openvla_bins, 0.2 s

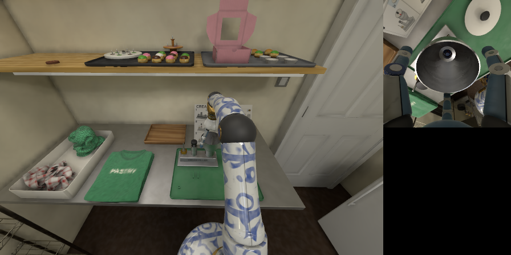R 113 67 795, 0 80 60, 25 58 -78, 142, tips 0 -80 147, 70 40 147, -70 40 147. Base. Camera 722, 0 -80 -60

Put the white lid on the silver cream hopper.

128 128 128 128 128 128 255 128 128 128 128 128 128 128 128 128 128 128 128
